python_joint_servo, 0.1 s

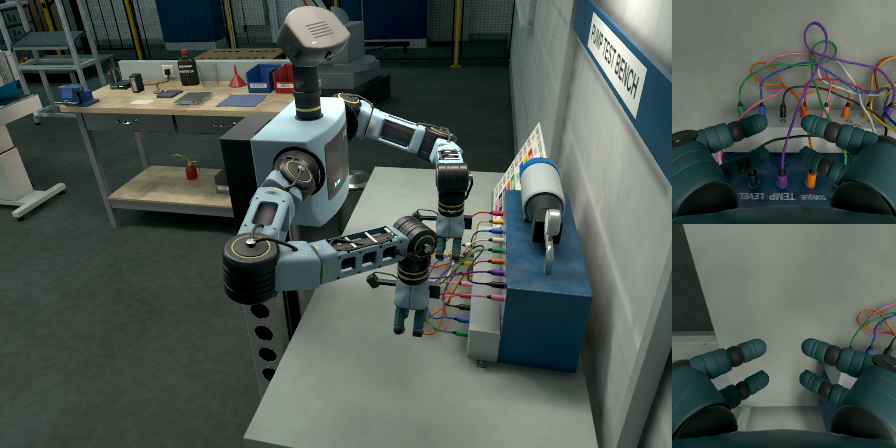R joints 51 88 -60 131 84 -84 -47, 347 -323 186, 0 1 -100, 0 100 1, 29, tips 19 -23 109, 19 23 109, -19 23 109, -19 -23 109. L joints 70 8 -78 94 70 -100 -7, 400 -52 185, 1 0 -100, 0 100 0, 28, tips 19 23 109, 19 -22 109, -19 -22 109, -19 23 109. Torso joints 812. Base. Camera 457 -1142 917, -26 83 -50, 96 26 -6
right.servo_j([0.894, 1.534, -1.042, 2.290, 1.461, -1.474, -0.816])
right.gripper.move(0.029)
right.move_thumb(0.019, -0.023, 0.109)
right.move_index(0.019, 0.023, 0.109)
right.move_middle(-0.019, 0.023, 0.109)
right.move_ring(-0.019, -0.023, 0.109)
left.servo_j([1.222, 0.135, -1.360, 1.649, 1.218, -1.742, -0.129])
left.gripper.move(0.028)
left.move_thumb(0.019, 0.023, 0.109)
left.move_index(0.019, -0.022, 0.109)
left.move_middle(-0.019, -0.022, 0.109)
left.move_ring(-0.019, 0.023, 0.109)
torso.move(0.812)
base.move(0.000, 0.000, 0.000)

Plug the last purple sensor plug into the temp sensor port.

right.servo_j([0.895, 1.533, -1.040, 2.290, 1.462, -1.476, -0.815])
left.servo_j([1.233, 0.206, -1.400, 1.953, 1.294, -1.781, 0.116])
left.move_middle(-0.019, -0.023, 0.109)
left.move_ring(-0.019, 0.023, 0.108)
